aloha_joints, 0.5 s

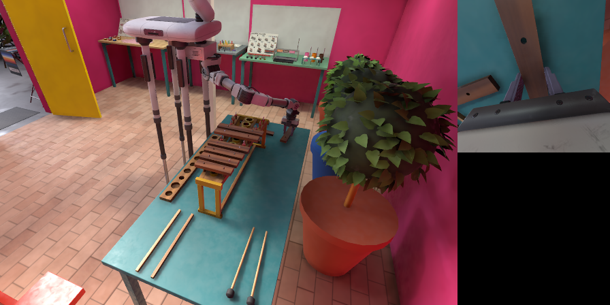R joints 36 83 -106 81 -94 73 -35, 809 47 38, 0 0 -100, 99 -14 0, 41. Torso joints 660. Base. Camera 946 -1520 933, -29 76 -58, 93 36 1
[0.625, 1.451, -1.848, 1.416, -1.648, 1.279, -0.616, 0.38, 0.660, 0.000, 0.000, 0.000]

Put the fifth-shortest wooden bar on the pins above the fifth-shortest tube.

[0.810, 1.644, -1.716, 1.617, -1.506, 1.418, -0.547, 0.26, 0.660, 0.000, 0.000, 0.000]
